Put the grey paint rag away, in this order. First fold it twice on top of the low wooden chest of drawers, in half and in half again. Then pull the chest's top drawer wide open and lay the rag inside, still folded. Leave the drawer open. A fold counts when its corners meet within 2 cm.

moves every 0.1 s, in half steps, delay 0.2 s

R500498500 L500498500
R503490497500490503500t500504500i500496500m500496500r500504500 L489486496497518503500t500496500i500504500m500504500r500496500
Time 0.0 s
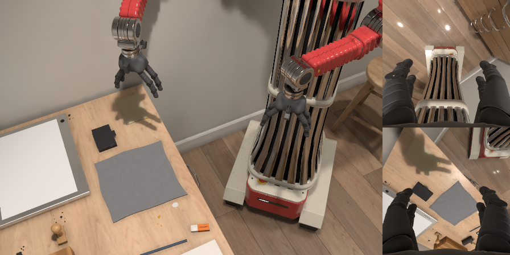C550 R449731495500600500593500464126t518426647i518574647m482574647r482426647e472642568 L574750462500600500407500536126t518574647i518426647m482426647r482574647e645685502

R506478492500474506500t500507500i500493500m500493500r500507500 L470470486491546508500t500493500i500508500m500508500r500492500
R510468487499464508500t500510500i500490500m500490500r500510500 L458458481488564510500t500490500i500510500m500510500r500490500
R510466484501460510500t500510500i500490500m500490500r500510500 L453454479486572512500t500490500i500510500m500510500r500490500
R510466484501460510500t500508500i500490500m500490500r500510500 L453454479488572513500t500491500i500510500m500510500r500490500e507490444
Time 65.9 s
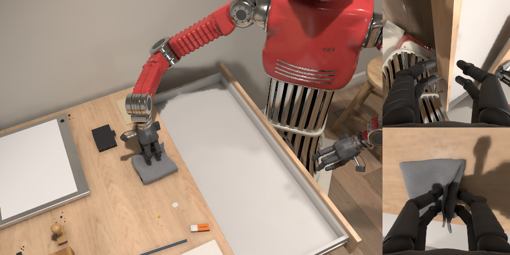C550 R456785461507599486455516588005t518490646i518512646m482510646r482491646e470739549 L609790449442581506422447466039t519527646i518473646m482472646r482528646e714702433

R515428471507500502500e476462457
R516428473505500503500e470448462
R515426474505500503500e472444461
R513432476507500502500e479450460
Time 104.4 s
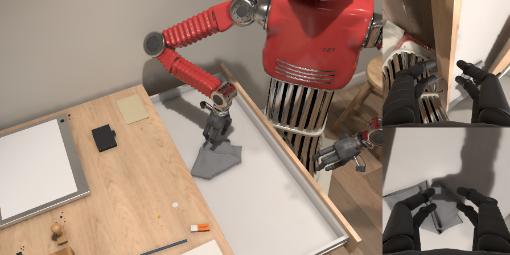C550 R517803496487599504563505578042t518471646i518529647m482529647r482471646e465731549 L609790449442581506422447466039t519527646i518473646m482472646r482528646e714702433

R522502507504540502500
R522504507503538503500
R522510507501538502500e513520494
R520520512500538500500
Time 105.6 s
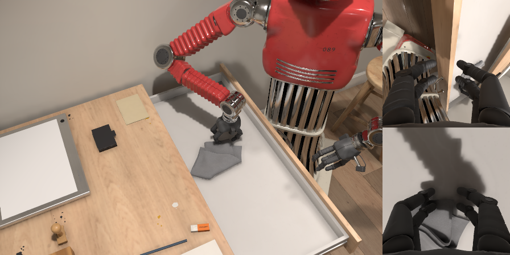C550 R527812501491599515597505525042t518471646i518529647m482529646r482470646e473743549 L609790449442581506422447466039t519527646i518473646m482472646r482528646e714702433

hold
Rt500501500i500498500r500501501
R497506500t500504500i500495500m500497501r500504500
R493504498t500504500
R490504498t500504500i500495500
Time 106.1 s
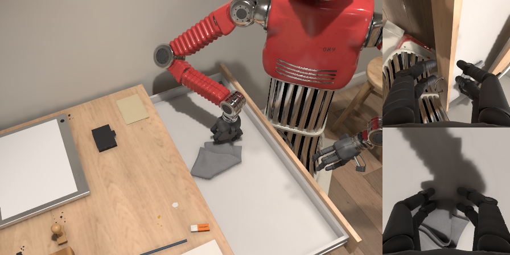C550 R527812501492599514597505525040t518472646i518528647m482529646r482470646e473743549 L609790449442581506422447466039t519527646i518473646m482472646r482528646e714702433

R489504499t500504500i500495500m500496500r500504500
R487506498t500504500i500495500r500504501
R487506498t500504500i500495500r500503501
R487504498t500504500i500495500m500496501r500503501
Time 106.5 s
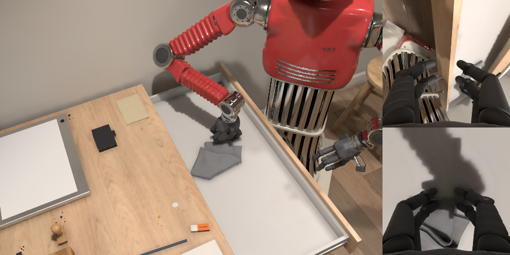C550 R526812501492599514597504525030t518476646i518523647m482529646r482474646e472743549 L609790449442581506422447466039t519527646i518473646m482472646r482528646e714702433

R489504499t500504500i500495500r500503501
R487504498t500504500i500495500r500502501
R486506499t500504500i500495500m500495500r500503501
R486506499t500504500i500495500r500503501
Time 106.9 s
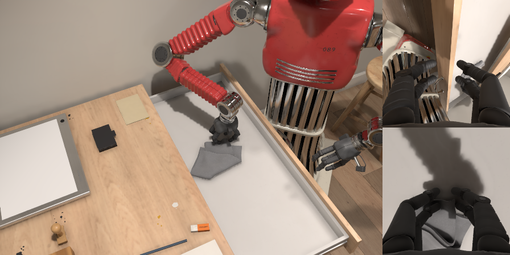C550 R524812500492599514597504525018t518482646i518516647m482528647r482481646e472741550 L609790449442581506422447466039t519527646i518473646m482472646r482528646e714702433

R489506499t500504500i500495500r500502501
R492506499t500504500i500495500r500502501
Rt500504500i500495500m500496500r500502501
Rt500504501i500495500
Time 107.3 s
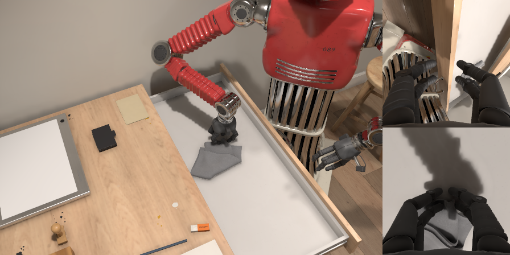C550 R522812500492599514597504525007t518487646i518510647m482526646r482487645e471740550 L609790449442581506422447466039t519527646i518473646m482472646r482528646e714702433

R496502501t500504500i500495499r500502501
R496492501t500505500i500495500m500496500r500502501
R497476500t500506500i500495500m500496501r500502502
R497456490507494505500m500496500r500503501
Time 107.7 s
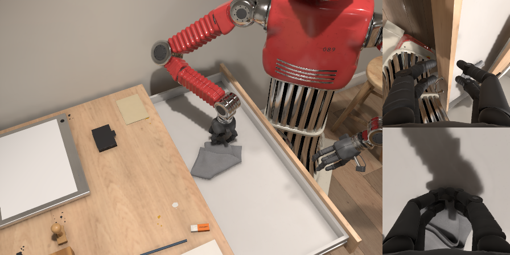C550 R522812500492599514597504525000t518492647i518505647m482524646r482490645e471740550 L609790449442581506422447466039t519527646i518473646m482472646r482528646e714702433

R493440477511488509500t500507499i500494499m500495500r500504500
R493434467512484511500i500494498m500495500r500506500e501504436
R491438468510484512500m500495500r500505500e494490429
R493458480508488509500m500495500r500505500e496488449
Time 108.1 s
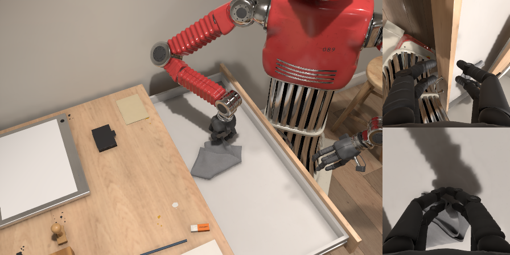C550 R521804497488598518595506529000t518494648i518506649m482520647r482492647e471740546 L609790449442581506422447466039t519527646i518473646m482472646r482528646e714702433

Rm500494500r500505500e497494479
hold
Rm500493499r500504499
Rm500492498
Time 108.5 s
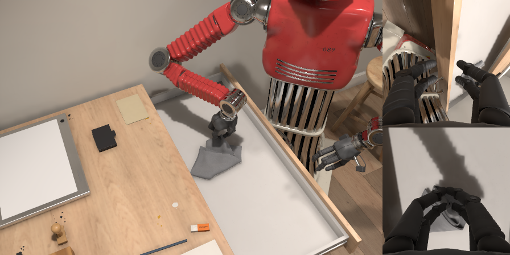C550 R519796493481596522592510537000t518494649i518506649m482517647r482496648e470739536 L609790449442581506422447466039t519527646i518473646m482472646r482528646e714702433

Rm500491498
Rt500509496i500487494m500490496r500511495
Rt500518491i500474486m500477489r500524487
Rt500527483i500462474m500464478r500537474
Rt500532479i500456466m500458472r500542467
Rt500531479m500458472
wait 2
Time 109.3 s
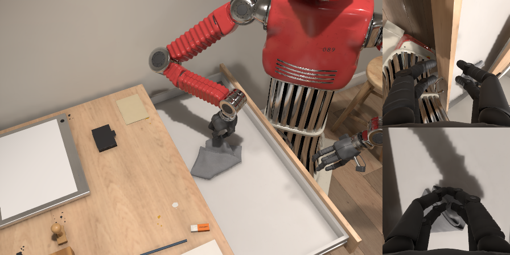C550 R519796493481596522592510537000t518497647i518506649m482514647r482497648e470739536 L609790449442581506422447466039t519527646i518473646m482472646r482528646e714702433

hold
Ri500456466
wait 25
R493468480501488510500e493482458 Lt500499500i500502500m500502500r500498500
R485438460500476518500e488460418 Lt500498500i500504499m500504499r500496499
R483428452500472521500e485440405 Lt500489497i500517495m500518495r500483495
